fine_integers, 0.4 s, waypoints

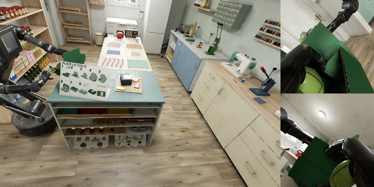R 427 -154 934, 39 83 -41, 18 37 91, 76, tips 15 1 125, 21 92 125, 3 93 125, -12 91 122, -28 94 108. L 482 -68 902, -13 -45 -88, 50 74 -45, 59, tips 15 15 121, 21 -58 125, 4 -60 125, -13 -60 121, -28 -77 109. Base. Camera 1001 -1382 1701, 21 75 -63, 98 -17 12
42655,-15372,93420,5420,23973,15558,7594,1470,132,12458,2096,9181,12504,333,9270,12455,-1231,9098,12183,-2774,9387,10752,48232,-6847,90217,-8500,-29240,7626,5892,1473,1475,12090,2065,-5848,12538,376,-5986,12513,-1258,-6032,12055,-2782,-7652,10939,0,0,0

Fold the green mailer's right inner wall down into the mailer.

44516,-12854,94420,5178,24000,15617,7524,1478,142,12461,2093,9200,12503,414,9322,12545,-1236,9227,12180,-2778,9406,10757,48532,-6290,90417,-7979,-28209,9549,5662,1638,1190,12234,2165,-5748,12539,375,-5971,12508,-1161,-6160,12295,-2808,-7691,10953,-4,29,0
